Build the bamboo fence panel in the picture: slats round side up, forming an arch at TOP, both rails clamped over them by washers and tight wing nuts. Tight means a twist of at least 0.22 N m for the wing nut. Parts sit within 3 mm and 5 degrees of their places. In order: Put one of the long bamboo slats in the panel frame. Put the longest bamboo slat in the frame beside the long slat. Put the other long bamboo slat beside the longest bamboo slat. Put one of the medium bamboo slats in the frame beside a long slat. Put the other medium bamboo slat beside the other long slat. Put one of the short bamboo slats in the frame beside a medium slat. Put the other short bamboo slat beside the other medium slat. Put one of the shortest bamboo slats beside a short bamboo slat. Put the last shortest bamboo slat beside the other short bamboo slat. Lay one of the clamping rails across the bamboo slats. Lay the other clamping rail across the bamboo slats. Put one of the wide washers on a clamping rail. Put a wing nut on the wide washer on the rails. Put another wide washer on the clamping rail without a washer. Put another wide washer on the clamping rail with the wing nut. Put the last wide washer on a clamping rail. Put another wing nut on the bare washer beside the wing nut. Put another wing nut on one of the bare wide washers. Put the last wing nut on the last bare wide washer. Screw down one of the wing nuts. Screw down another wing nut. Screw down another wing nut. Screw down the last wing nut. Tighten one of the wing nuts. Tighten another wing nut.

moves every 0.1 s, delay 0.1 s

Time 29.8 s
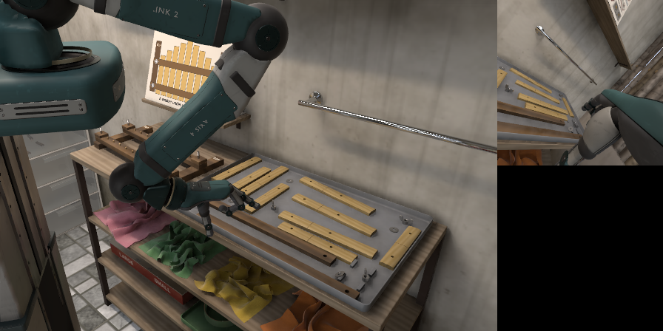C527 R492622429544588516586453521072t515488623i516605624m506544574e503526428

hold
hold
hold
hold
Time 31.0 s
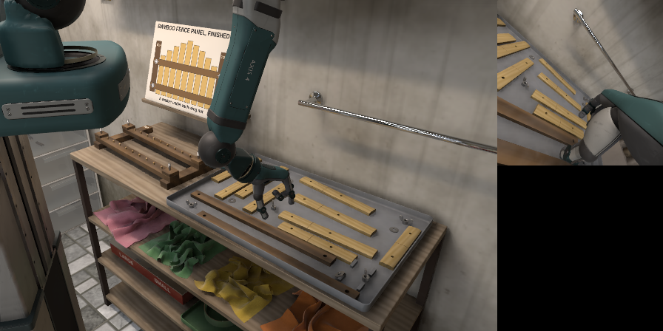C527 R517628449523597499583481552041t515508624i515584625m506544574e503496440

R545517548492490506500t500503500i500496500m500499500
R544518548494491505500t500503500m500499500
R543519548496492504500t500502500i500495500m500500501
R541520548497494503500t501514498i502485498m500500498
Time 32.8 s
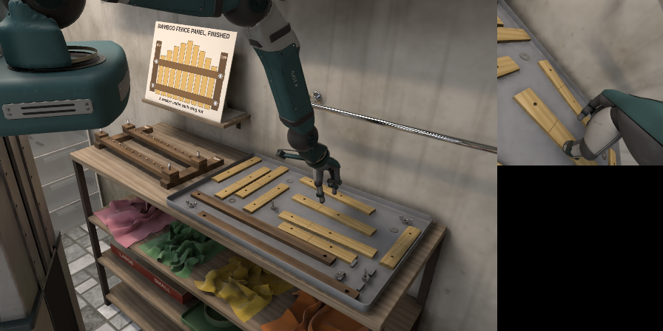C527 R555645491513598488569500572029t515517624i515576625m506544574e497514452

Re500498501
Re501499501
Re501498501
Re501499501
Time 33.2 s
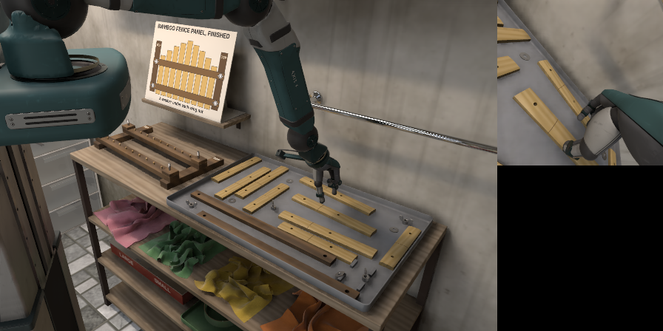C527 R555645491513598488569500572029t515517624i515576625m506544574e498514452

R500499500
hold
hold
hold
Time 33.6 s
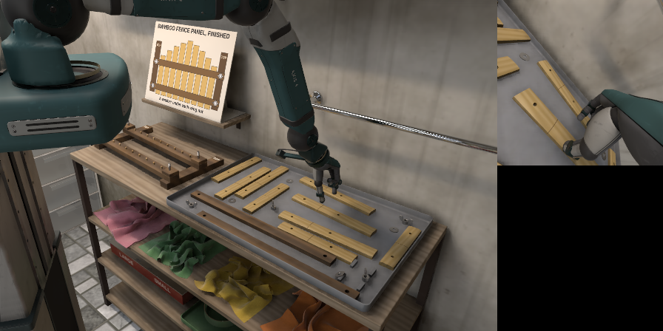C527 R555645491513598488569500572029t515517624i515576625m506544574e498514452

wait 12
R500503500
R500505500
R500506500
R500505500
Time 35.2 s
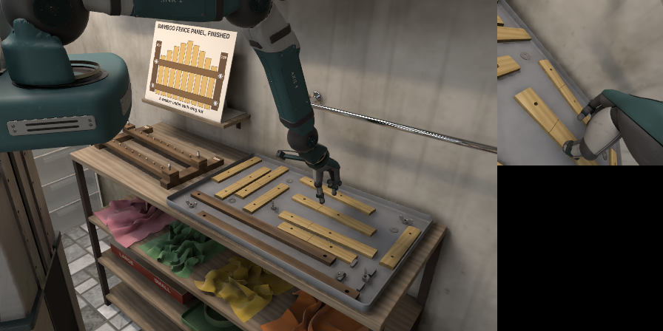C527 R555646491513598488569500572029t515517624i515576625m506544574e498515452

R499506499
R499506499
R500506500
R500506500
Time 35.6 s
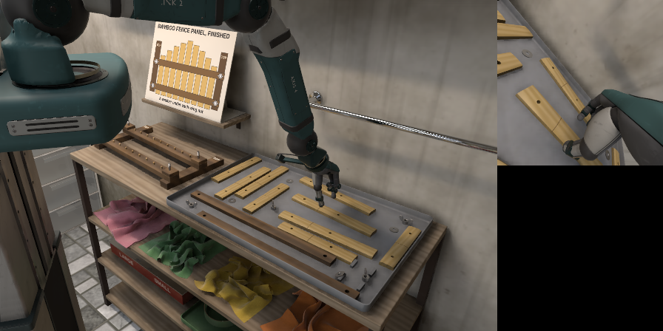C527 R555648491513598488569500572029t515517624i515576625m506544574e497517452

R500506500
R500506500
R500506500
R500506500
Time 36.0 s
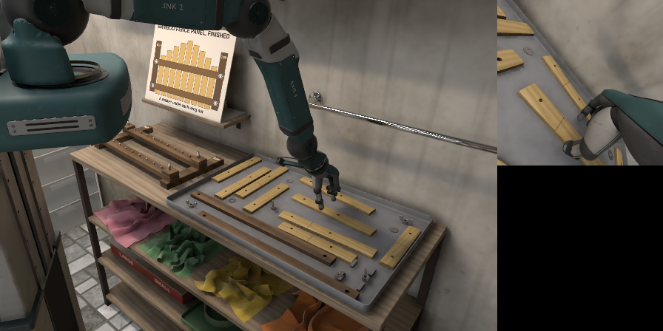C527 R555651491513598488569500572029t515517624i515576625m506544574e497520452

R500506500
R500506500
R500505500
R500505500
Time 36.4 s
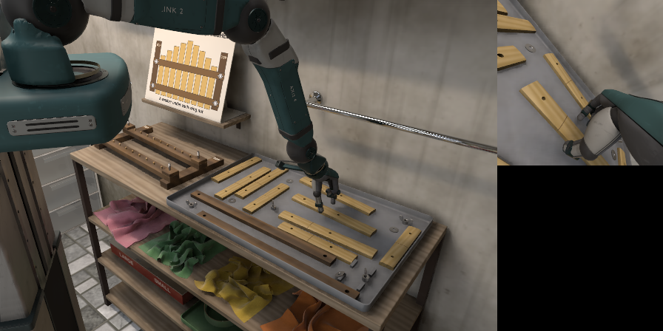C527 R555653491513598488569500572029t515517624i515576625m506544574e497523451

R500505500
R500504499
R500503499
R500503500
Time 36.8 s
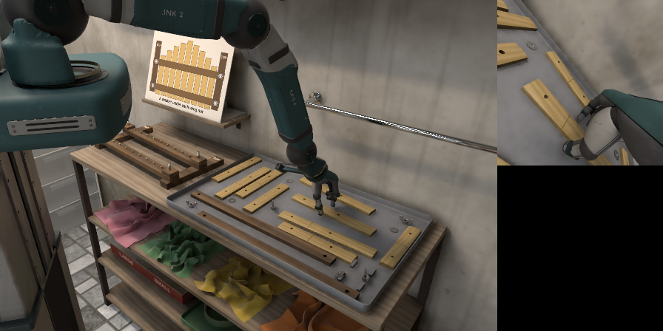C527 R555655491513598487569500572029t515517624i515576625m506544574e497525451

R500504500
R500504500
R500503500
R500503500
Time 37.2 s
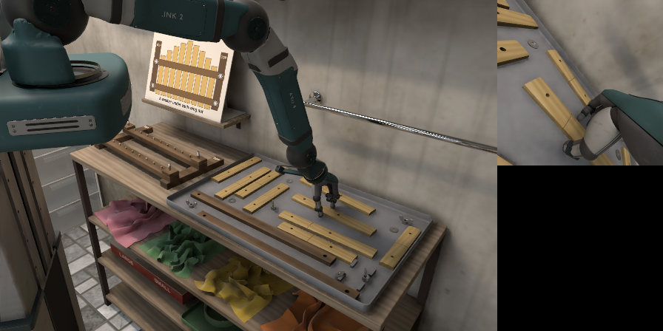C527 R555657491513598488569500572029t515517624i515576625m506544574e497526451

R500504500
R499505500i500501500
R500500500
Rt500501500i500502500
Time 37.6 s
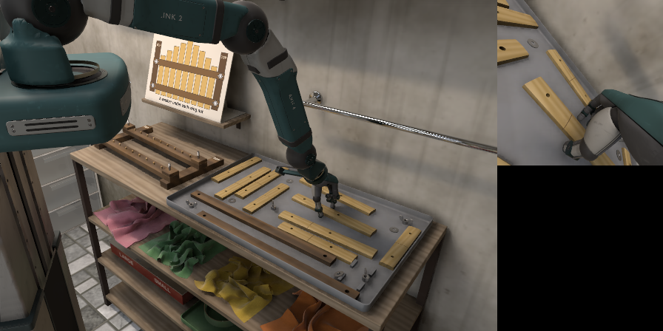C527 R555657491513598488569500572029t515516624i515576625m506544574e497527451

hold
R499500499
hold
hold
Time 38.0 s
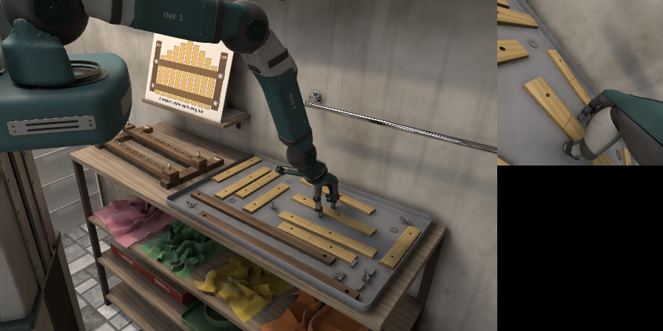C527 R555657491513598488569500572029t515517624i515577625m506544574e497527451

R500501500t500502500i500498500
Rt500507500i500494500m500500498
Rt501513498i501488498m500500497
Rt501519496i502481496m500500497
Rt501517496i502483496m500500497
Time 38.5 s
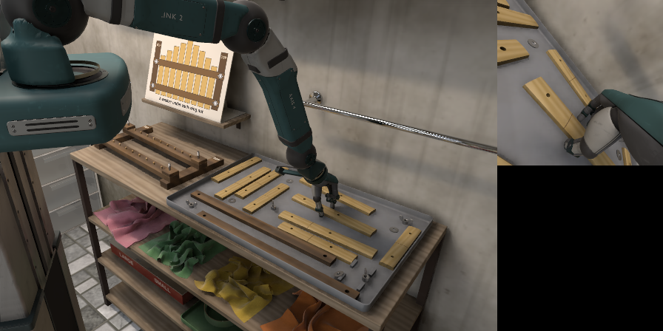C527 R555657491513598488569500572021t515522624i515572625m506544572e497527451

Rm500500497
Rt501510498i501490498m500500497
Rt500505500i500495500m500500497
R500499500m500500497
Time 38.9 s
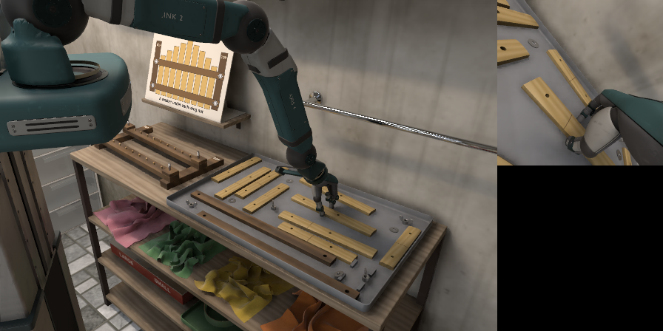C527 R555657491513598488569500572018t515524624i515570624m506544568e497527451

R500497500t501507499i501493499m500500497
R500492500t501506499i501494499m500500497
R500486500t501509498i501492498m500500497
R500481500i501492499m500501498
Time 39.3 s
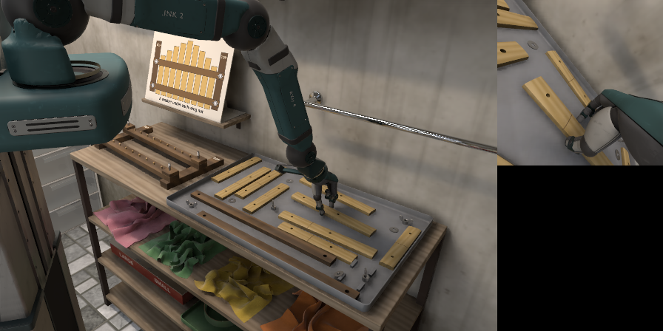C527 R555656491513598488569500572019t515524624i515571625m506544565e497525451

R500480499
R501479500
R501481500i501490498
R500488500t500511498i501488497
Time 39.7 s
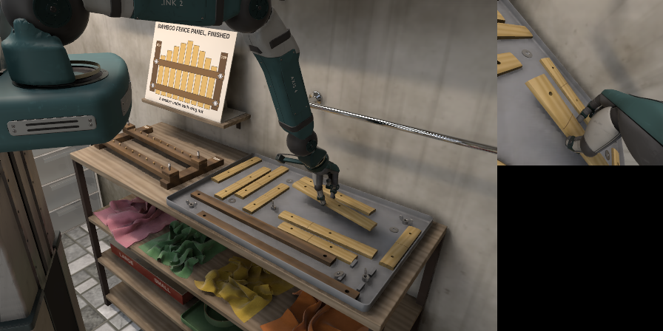C527 R555647491513598488569500572018t515525624i515571626m506545563e497517452

Rt500512497i501487497
Rt501515497i502485497
Rt501517496i502484496
R498499498t501518495i502482495
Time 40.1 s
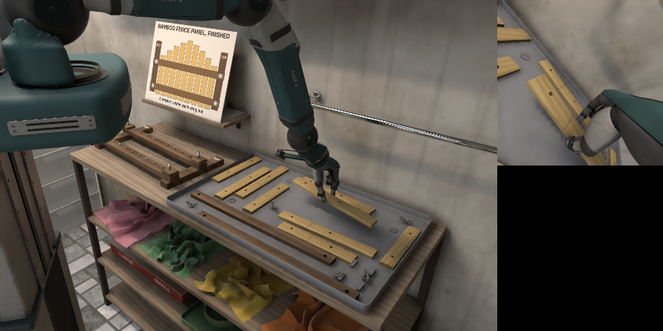C527 R555645491513598488569500572018t515525624i515570625m506545563e498514452

R489496489500501500500i502482495
R476493479
R460491472
R448490472500499500500
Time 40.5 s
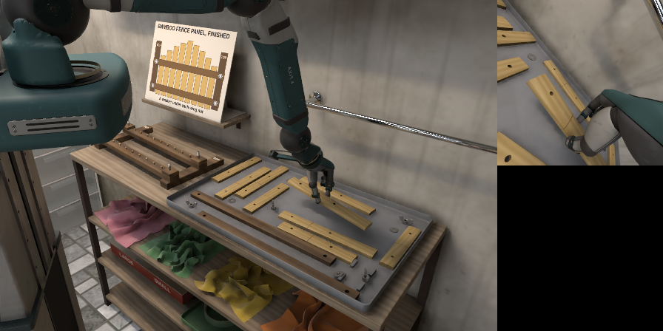C527 R548643485513598488570500572018t515525624i515570625m506545563e498510451

R440490478500497500500
R436491485500495500500
R433492494500492500500
R433493501499490501500
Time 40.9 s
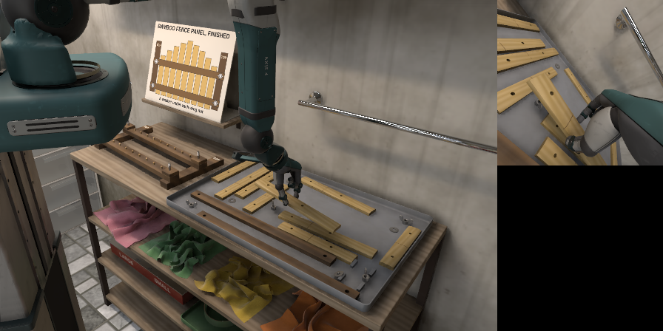C527 R524639477514598489566499575018t515525624i515570625m506545563e495499453

R433494507499487500500
R433495511499485500500
R433496516498482499500
R435496521498479499500
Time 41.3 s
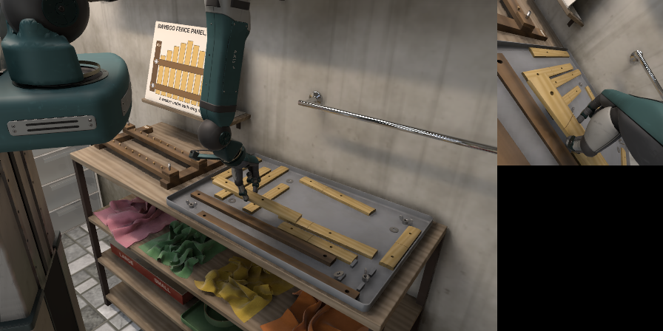C527 R497636479516598491550500586018t515525624i515570625m506545563e486496464

R435496524498477498500
R435496527498475498500
R435497530498474497500
R436498532498473496500
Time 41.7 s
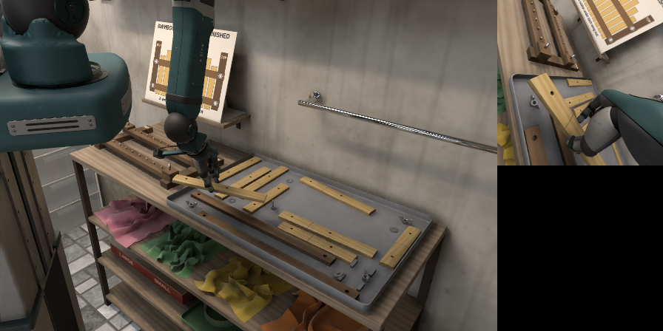C527 R475635487522597493524501597018t515525624i515570625m506545563e469496477

R437498534498472496500
R439498537498472495500
R441498539498473495500
R441498541498474495500
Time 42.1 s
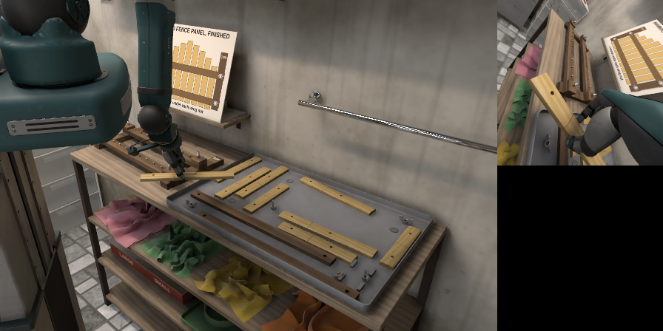C527 R448634502531595501481505598018t515525624i515570625m506545563e446494486

R443498544499475495500
R446498546499477494500
R449499548500478494500
R452499551500480494500
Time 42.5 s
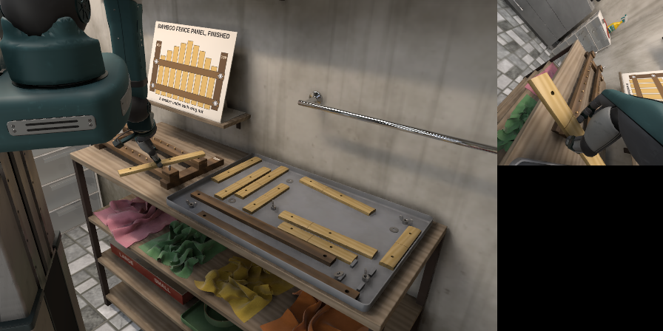C527 R427633520537592511450510586018t515525624i515570625m506545563e427492488

R457499553500482494500
R462498557500484494500
R470498560501486494500
R479499562501489494500
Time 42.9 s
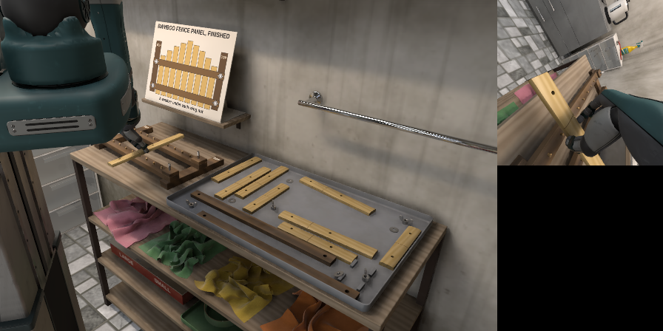C527 R412633540541589519433515573018t515525624i515570625m506545563e415495488

R493499563501493495500
R505499562501497496500
R514499552501501498500
R518500538
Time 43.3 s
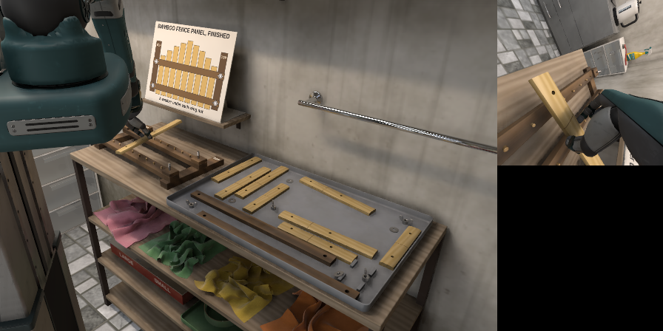C527 R408632566545586524427521565018t515525624i515570625m506545563e414506489

R513507520501502500500
R505514507
R501515500
R501512499
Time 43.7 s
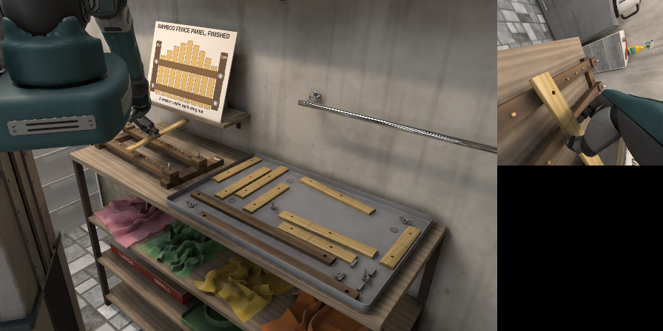C527 R413636577546585523428521566018t515525624i515570625m506545563e417516490

R501508500
R501505499
R500501500
hold
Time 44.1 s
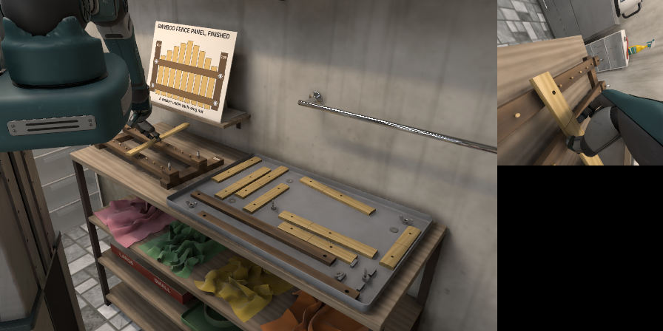C527 R413639576547585524428521567018t515525624i515570625m506545563e417520490

hold
hold
R502499500500499499500
R503499500500498498500
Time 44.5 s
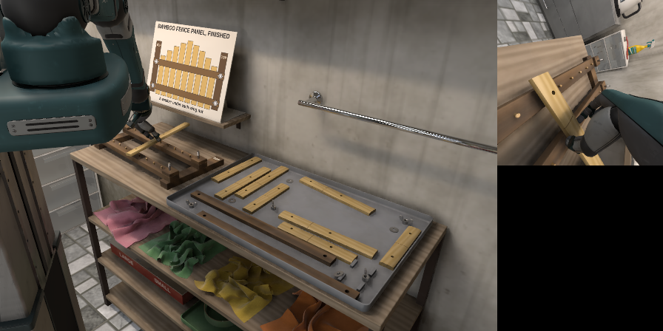C527 R413639577547585524428521567018t515525624i515570625m506545563e417520490

R503501500
R501503500
R500505499
R500505499t500517496
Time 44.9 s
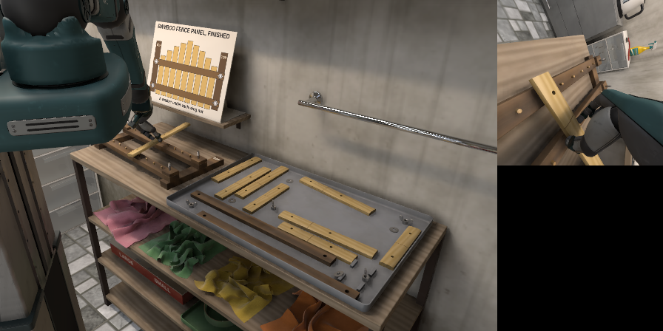C527 R414640577547585525427522565018t515525624i515570625m506545563e418521490

R500505500
R500504500
R501504500
R502505499
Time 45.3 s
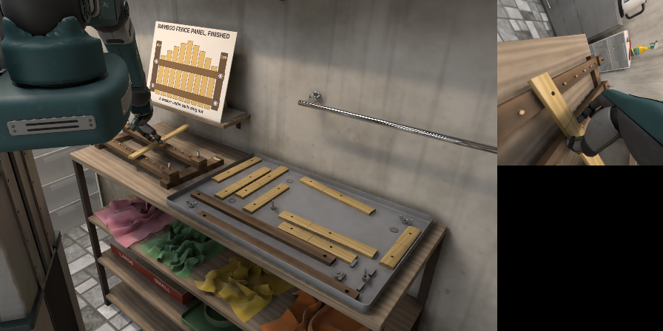C527 R414642577547585525427522565018t514525624i515570625m506545563e418523489

R502505499
R501505500
R501504500
R502504499
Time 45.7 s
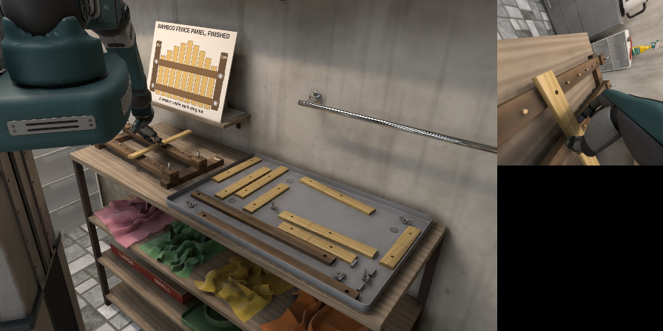C527 R415644577548584524428522565018t514525624i515570625m506545563e418526489

R502503499
R501502499501500500500
R501501499
hold
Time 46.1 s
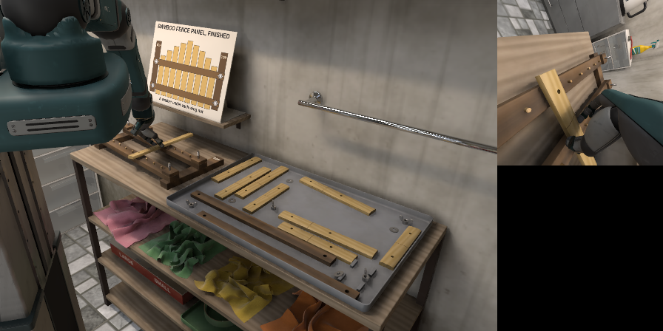C527 R415645576548584525428521566018t514525624i515570625m506545563e418527489

R499500500
R498501501
R499501501
hold
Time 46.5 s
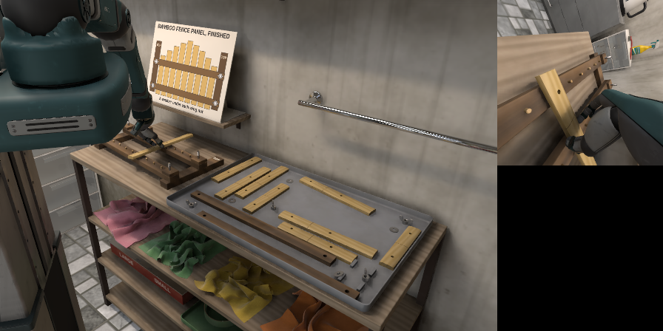C527 R415646577548584525428521566018t514525624i515570625m506545563e418527489

R501500500
R501501499
hold
hold
hold
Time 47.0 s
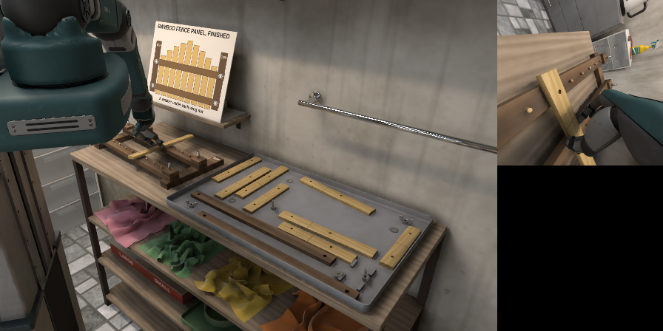C527 R415646577548584525428521566018t514525624i515570625m506545563e418528489

Rt500509498i501491498
R500501500t500501500i500499500
Rt500498500i500502500
Rt500496500i500504500
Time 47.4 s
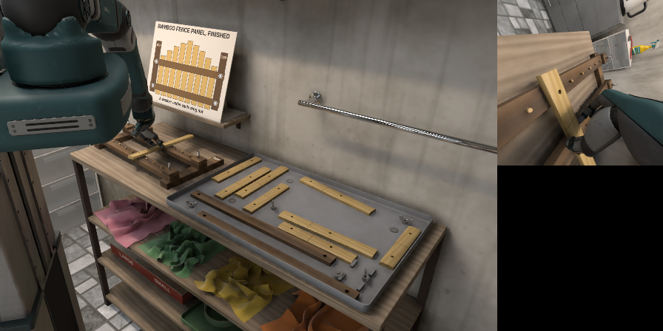C527 R415646576548584525428521566020t514523625i514571625m506545563e418528489

Rt500496500i500505500
Rt500496500i500503500m500500501
Rm500499505
Rt501499500i501500500m500500506
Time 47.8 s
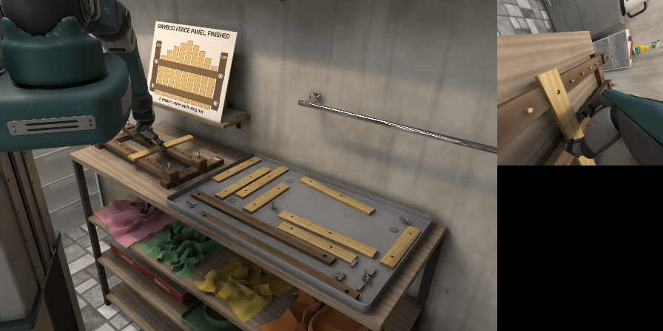C527 R415646577548584525428521566026t514519625i514575625m506545564e418528489

Rm500500506
R500499500m500500506
Rm500499505
hold
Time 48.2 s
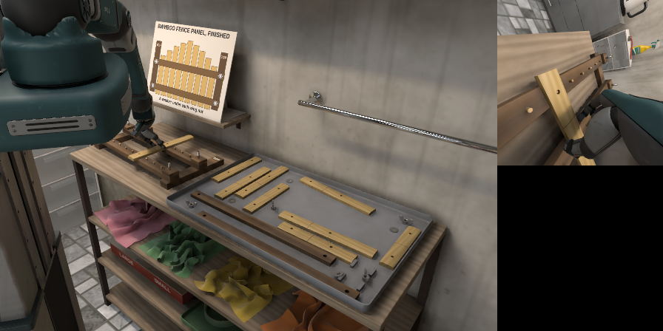C527 R415646577548584525428521566026t515518625i515575625m506544572e418528489

R500497499
R500494500m500500501
R500489498
R500483495
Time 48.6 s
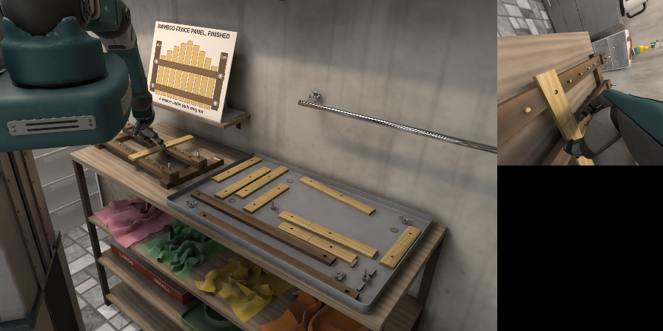C527 R415645577548584525428521566026t515518625i515575625m506544574e418527489

R501476492
R501472490
R501475490
R501482492
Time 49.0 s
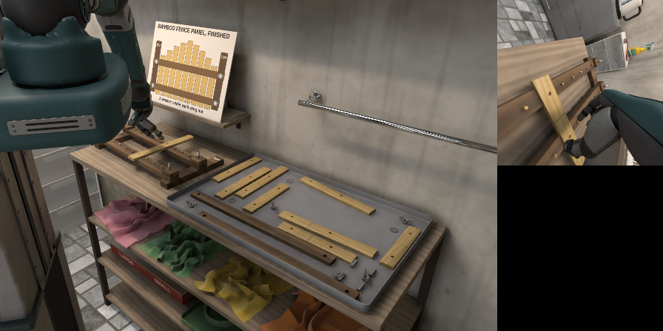C527 R415635573548584526428521566026t515518625i515575625m506544574e418515490

R501490495
hold
hold
hold
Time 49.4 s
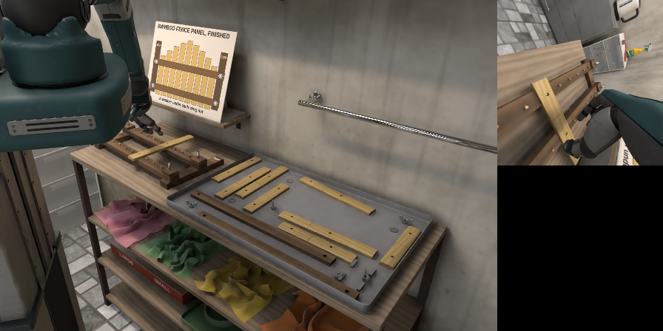C527 R415631571548584525428521566026t515518625i515575625m506544574e418508490

R505484502t500503500i500498500
R510468504500502500500t500507499i500494499m500500498
R520453502500505501500t500503500i500498500m500500499
R530448495500507501500t500499500i500501500m500500501
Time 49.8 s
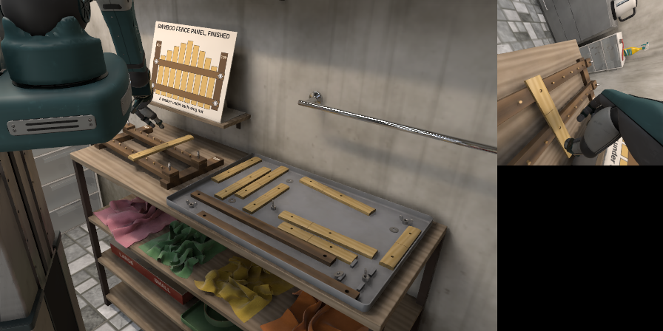C527 R417625572548584525428521566023t515521624i515573625m506544574e419503489

R540448487500509502500m500500501
R546454481500511502500m500500501
R551461475500513503500
R553467471500514503500
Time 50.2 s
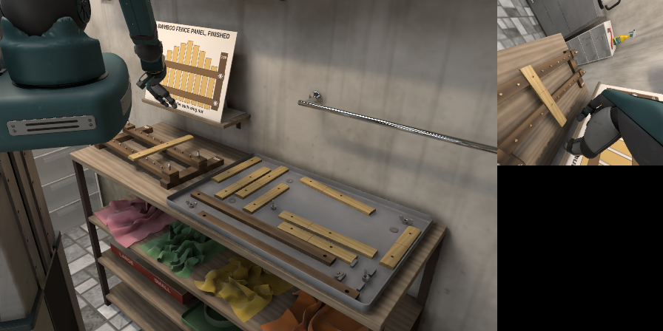C527 R432605568548585520436519575024t515520624i515574625m506544574e427483485

R555472468500515503500
R556475466501515503500
R557478464501515503500
R557480462501516503500
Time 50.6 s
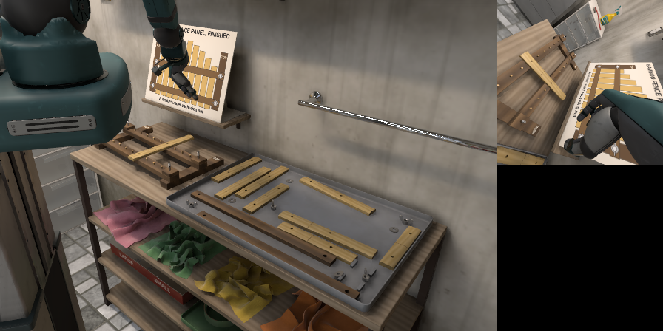C527 R453593555548587511452515586024t515520624i515574625m506544574e437468477

R557482461501517503500
R557484460501517503500
R557486459501517502500
R557488458502518502500
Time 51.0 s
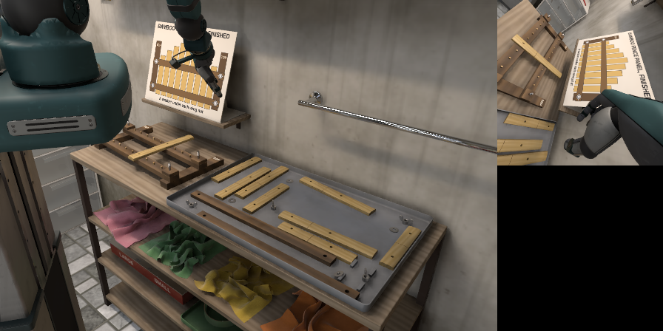C527 R477584538545589501475511596024t515520624i515574625m506544574e447459468

R556489457502518502500
R556490456502518502500
R556491455502519502500
R555492454502519502500
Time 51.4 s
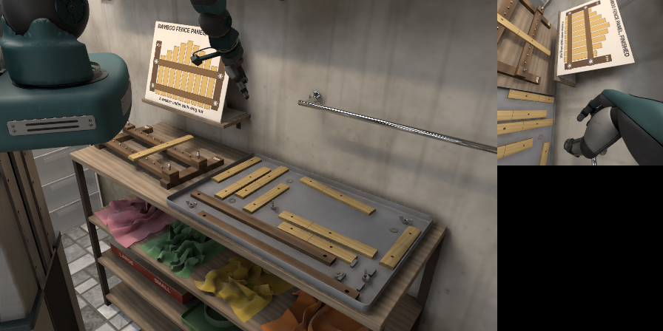C527 R499580521541591493500508600024t515520624i515574625m506544574e456453458

R554493453502519502500
R554494453502519502500
R553495451503519502500
R553495450503519501500
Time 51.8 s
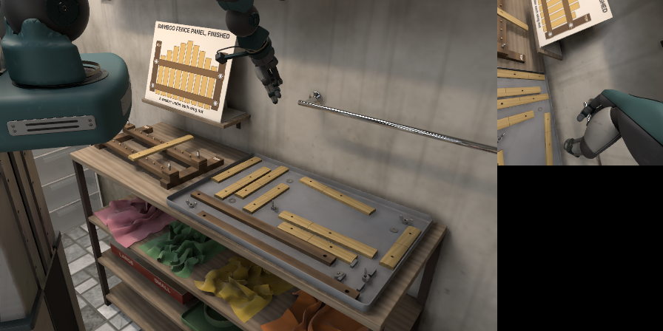C527 R519577503535593486526505596024t515520624i515574625m506544574e465451449

R550496448503519501500
R548497448503518501500
R540498451502516501500
R531499455502514501500
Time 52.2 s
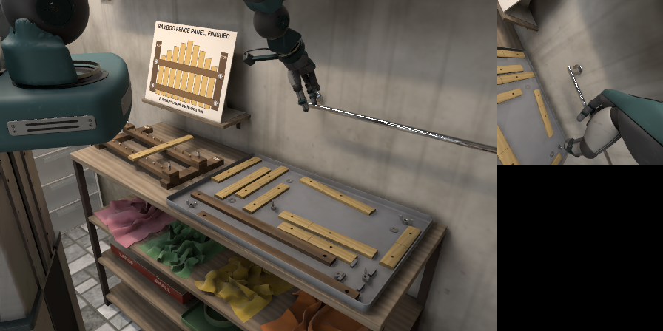C527 R538576483529594482551501586024t515520624i515574625m506544574e472450440

R519499463501510500500
R509499472501507500500
R504500483
hold
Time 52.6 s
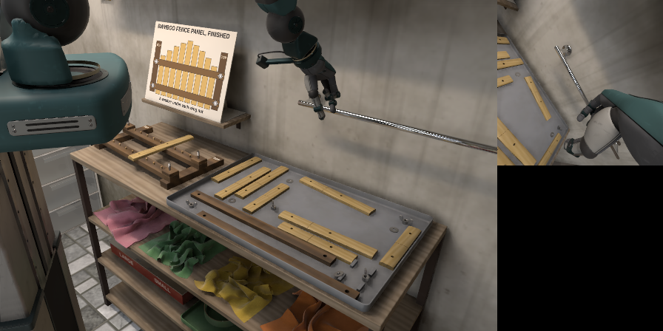C527 R545575470525595480562500579024t515520624i515574625m506544574e476450433

hold
hold
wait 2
R500501500500500500500
R500503500e500503500
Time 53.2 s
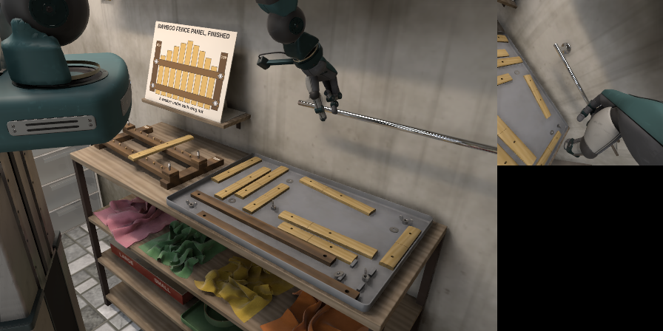C527 R545576469525595480562500579024t515520624i515574625m506544574e476450432

R500508500e499508500
R500512500e499513500
R500516500e499517500
R500520500e500520500
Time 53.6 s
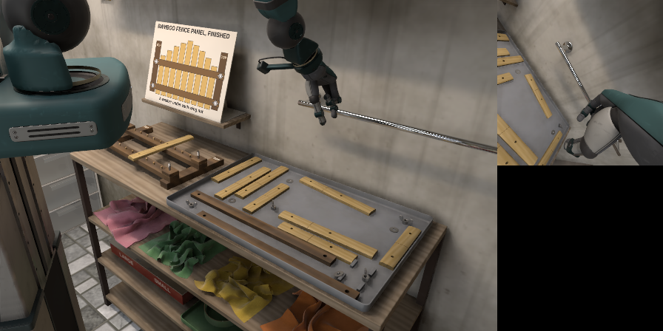C527 R545578469525595480562500579024t515520624i515574625m506544574e476453432

R500525500e501523501
R500528500e503525502
R500526500e502524501
R500522500e500522500
